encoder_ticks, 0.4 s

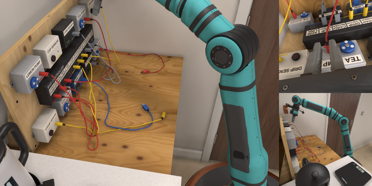R joints 55 15 61 10 88 -33, 547 -616 308, 29 -11 -95, 35 94 0, 15. Camera 555 428 738, -13 -75 -65, -98 18 -1
2669,2220,2746,2162,3049,1672,15

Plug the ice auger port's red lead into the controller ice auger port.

2712,2153,2858,2157,3054,1581,15
